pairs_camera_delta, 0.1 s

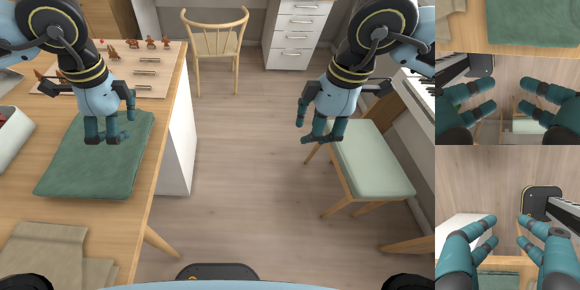R 201 -32 433, -1 57 82, 0 82 -57, 29, tips 19 -23 131, 19 23 131, -19 22 131, -19 -22 131. L -201 -31 428, 0 57 82, 0 -82 57, 29, tips 19 22 109, 19 -23 109, -19 -22 109, -19 22 109. Base. Head 0 55. Camera 579, 0 -57 -82

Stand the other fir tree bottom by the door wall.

R: position x=+0 y=+0 z=+0 index index_x=+0 index_y=+0 index_z=+1 middle middle_x=+0 middle_y=+0 middle_z=+0 ring ring_x=+0 ring_y=+0 ring_z=+0 | L: position x=+0 y=+0 z=+0 rotation rx=+0.0 ry=-0.1 rz=+0.1 grip=-1 thumb thumb_x=+0 thumb_y=+0 thumb_z=+0 index index_x=+0 index_y=+0 index_z=+0 middle middle_x=+0 middle_y=+0 middle_z=+0 ring ring_x=+0 ring_y=+0 ring_z=+0 | base forward=+4 left=-2 turn_left=+0.2
